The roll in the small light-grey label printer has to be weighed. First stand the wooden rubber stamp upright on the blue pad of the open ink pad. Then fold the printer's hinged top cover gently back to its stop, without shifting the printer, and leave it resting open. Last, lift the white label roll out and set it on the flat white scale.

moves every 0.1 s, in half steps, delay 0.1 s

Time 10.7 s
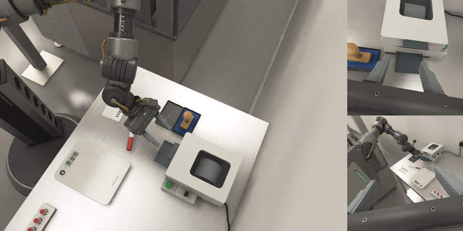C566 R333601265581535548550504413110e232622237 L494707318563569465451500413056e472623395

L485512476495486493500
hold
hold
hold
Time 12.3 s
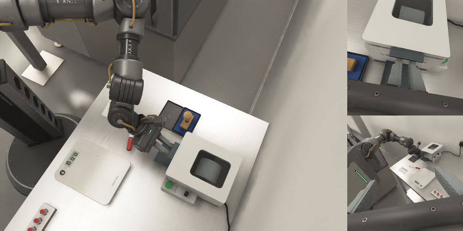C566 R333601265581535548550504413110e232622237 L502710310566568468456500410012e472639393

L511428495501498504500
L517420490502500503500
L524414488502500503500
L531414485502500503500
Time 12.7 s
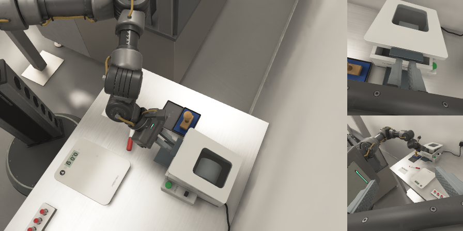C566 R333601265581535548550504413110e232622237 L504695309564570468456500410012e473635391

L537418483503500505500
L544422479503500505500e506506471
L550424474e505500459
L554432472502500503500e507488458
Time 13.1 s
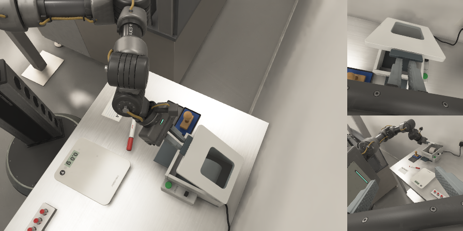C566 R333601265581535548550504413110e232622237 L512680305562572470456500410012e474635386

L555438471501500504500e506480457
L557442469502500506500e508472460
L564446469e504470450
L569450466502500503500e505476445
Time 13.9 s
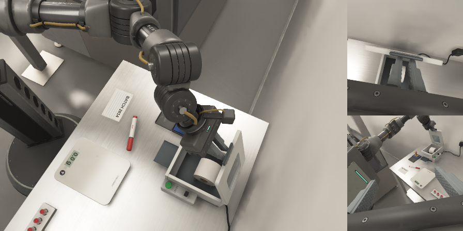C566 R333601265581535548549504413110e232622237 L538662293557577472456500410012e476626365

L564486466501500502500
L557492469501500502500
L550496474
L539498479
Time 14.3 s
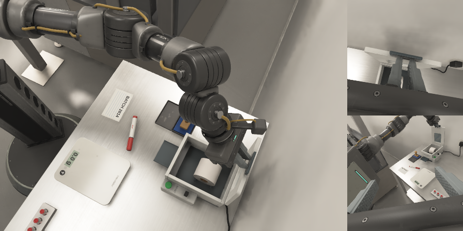C566 R333601265581535548549504413110e232622237 L549660287555579473456500410012e474622351

L533500484500500500500
L525502487
L520504491
L514502492
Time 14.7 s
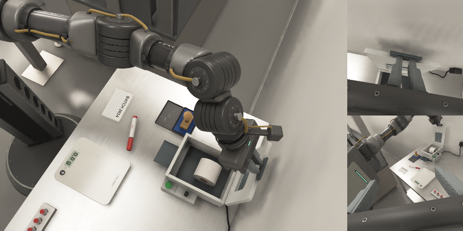C566 R333601265581535548550504413110e232622237 L554660284555579473456500410012e472618344

L511502495
L508500497
hold
hold
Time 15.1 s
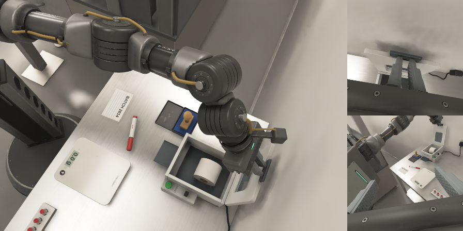C566 R333601265581535548550504413110e232622237 L556660284555579473456500410012e471617341

hold
L489506505500500500540
L472514513501500502540
L457526523503500505540
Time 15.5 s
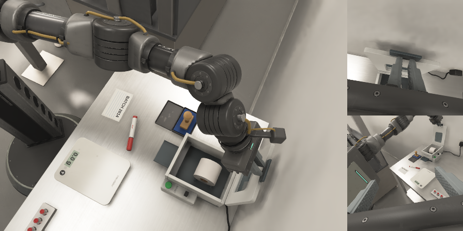C566 R333601265581535548550504413110e232622237 L553661285555579473456500410017e472619345

L449536529503500508540
L443552531503500508540
L440564530503500508540
L439576531504500509500
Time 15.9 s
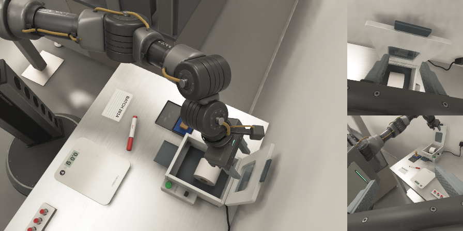C566 R333601265581535548550504413110e232622237 L543670290552582475456500410074e475627356

L440580530504500509500
L439584531504500509500
L440584530504500509500
L442580532504500509500
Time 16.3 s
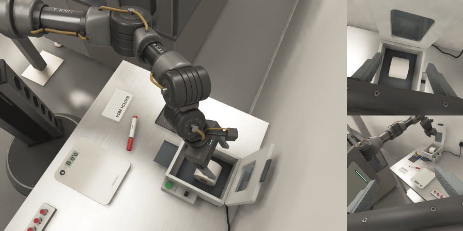C566 R333601265581535548550504413110e232622237 L532686295547585477456500410085e475633366

L446572528504500509500
L453562524503500508500
L464550518502500506500
L478530511
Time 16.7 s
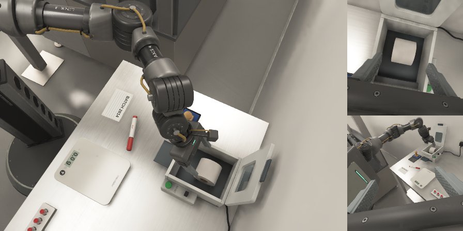C566 R333601265581535548550504413110e232622237 L523698300543588479456500410085e475636372

L491512504
L498500501501500502500
hold
hold
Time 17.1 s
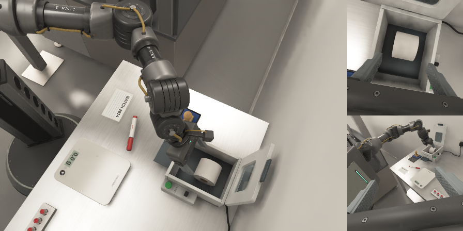C566 R333601265581535548550504413110e232622237 L522700301542588479456500410085e475637372

hold
L508518497
L516536491
L525556487
L528562485
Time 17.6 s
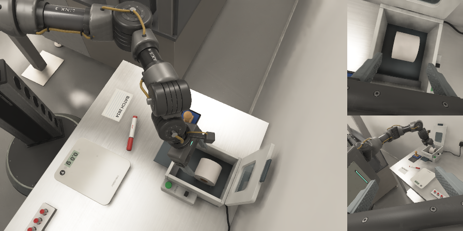C566 R333601265581535548550504413110e232622237 L524704300542588480456500410085e475639370

L531566485
L530564486
L526554489
L520544491
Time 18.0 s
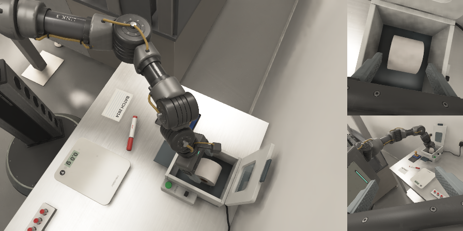C566 R333601265581535548550504413110e232622237 L529717297542589480456500410085e473645364

L516532491
L511524495
L505512497
hold
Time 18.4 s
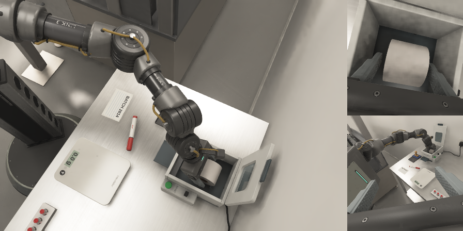C566 R333601265581535548550504413110e232622237 L533723295542588480456500410085e473647361

L500500500
hold
hold
L500500500500500500470
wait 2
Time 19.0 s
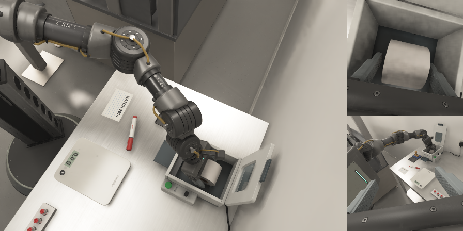C566 R333601265581535548550504413110e232622237 L533723295542588480456500410085e472647361

hold
hold
hold
L498490501
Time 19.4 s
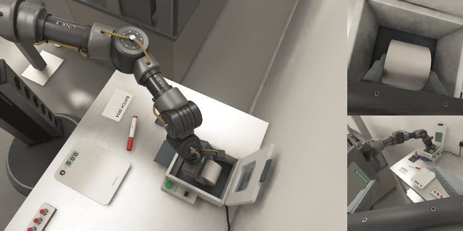C566 R333601265581535548550504413110e232622237 L533723295542588480456500410062e472647361

L498472501
L494448502500500500490
L489426505
L477412506500502500500
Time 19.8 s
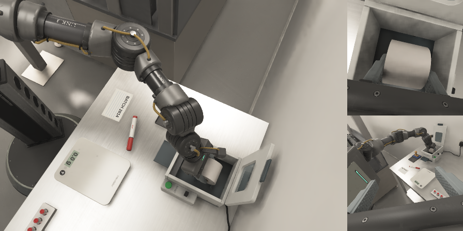C566 R334601265581535548550504413110e232622237 L532715295542588480456500410062e474644363

L468408510500506500500
L451418508500512500500
L436436506500520500500
L416460503500528500500
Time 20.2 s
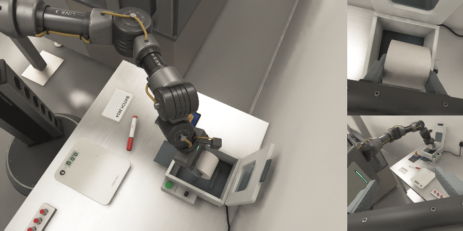C566 R333601265581535548550504413110e232622237 L523700297541588476450500413062e475637370

L402480501498534501500
L391494499498540501500
L388498498498542501500
L383500497498544501500
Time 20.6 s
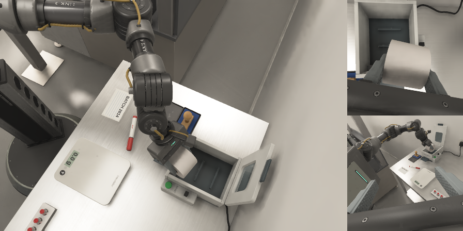C566 R333601265581535548550504413110e232622237 L504697297535588466431500428062e475634380

L383498497498544501500
L384500499500542500500
L387504500500542500500
L387512500498542501500
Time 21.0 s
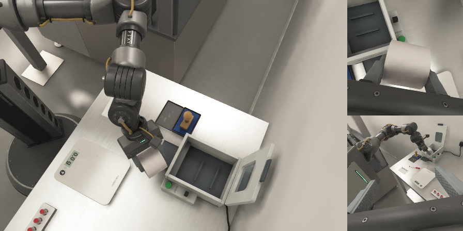C566 R333601265581535548550504413110e232622237 L482697296524587458413500450062e474632385

L387520500498544501500
L388528501498544501500
L390536500498542501500
L395540501498542501500
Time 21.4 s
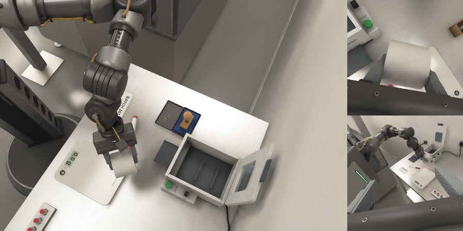C566 R333601265581535548550504413110e232622237 L461703296512587452403500476062e474633386

L400542500498542501500
L408542502500542500500
L421542502500540500500
L438538502498536501500
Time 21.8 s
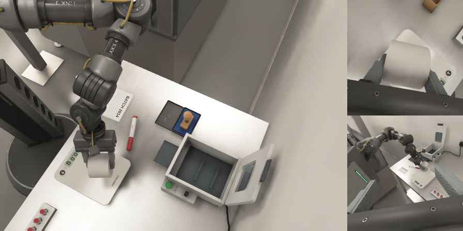C566 R333601265581535548550504413110e232622237 L443711296498587451400500504062e474638384

L452532502498530501500
L471524501498522501500
L486510500
hold
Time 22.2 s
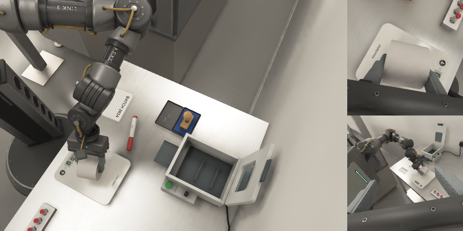C566 R333601265581535548550504413110e232622237 L437716296490587451402500519062e473641383

hold
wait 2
L501510502
L501524502
L500534500
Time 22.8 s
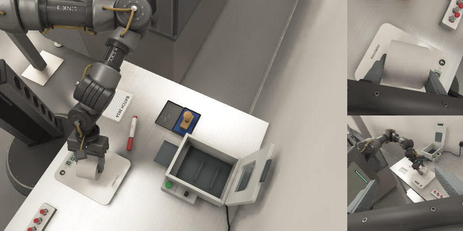C566 R333601265581535548550504413110e232622237 L437717296490586451402500519062e473642383

L500532500
L500524500
L500516503
L498508501
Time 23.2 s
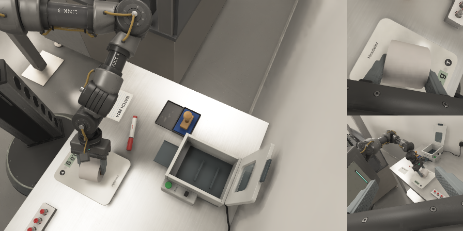C566 R333601265581535548550504413110e232622237 L437723296490586451402499519062e473644383

hold
hold
hold
L500500500500500500528
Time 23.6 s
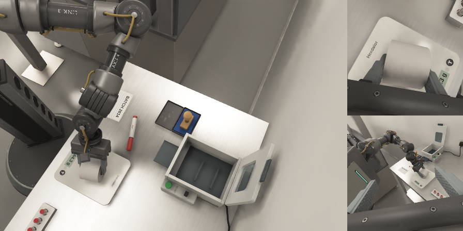C566 R333601265581535548550504413110e232622237 L437724296490586451402500519062e473645383

hold
hold
hold
hold
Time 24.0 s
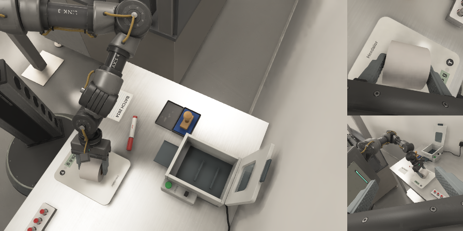C566 R333601265581535548550504413110e232622237 L437724296490586451402500519086e473645383

hold
L498498501
L500486503
L500468503
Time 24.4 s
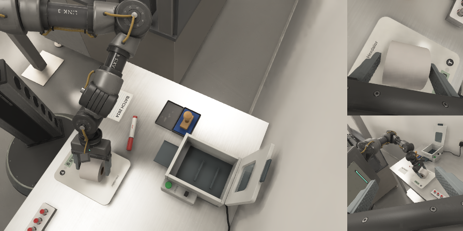C566 R333601265581535548550504413110e232622237 L437724296490586451402500519090e473644383

L501450504
L500440507
L501428509
L503418510
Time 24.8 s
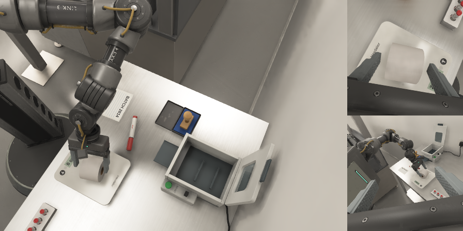C566 R333601265581535548550504413110e232622237 L437714297490586450402500519090e474638385

L504414512
L504416512
L503426510
L501438509
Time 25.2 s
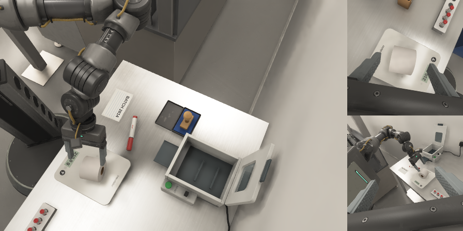C566 R333601265581535548550504413110e232622237 L438698300490586450402500519090e474631387

L499464506
hold
L500498500
hold
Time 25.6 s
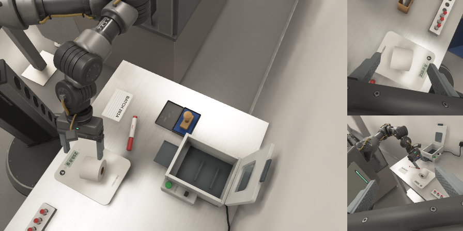C566 R333601265581535548550504413110e232622237 L438691301490586451402500519090e474630388

hold
hold
hold
hold
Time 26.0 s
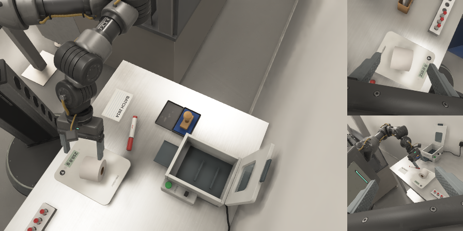C566 R333601265581535548550504413110e232622237 L438691301490586451402500519090e474630388

hold
hold
hold
hold
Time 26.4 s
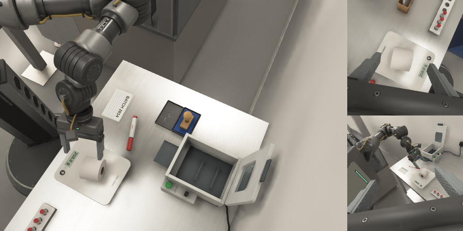C566 R333601265581535548550504413110e232622237 L438691301490586451402500519090e474630388

done
